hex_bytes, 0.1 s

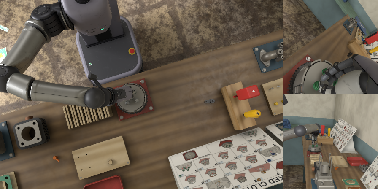R -67 1006 117, -1 100 -1, 97 2 26, 5, tips 13 30 104, 20 47 105, 5 50 105, -8 34 50. Base. Camera 1122, 0 99 11, 100 0 0

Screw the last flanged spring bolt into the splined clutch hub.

8048077FF7FD800A44FFF80080080080080080080080080080080D7F1800800800
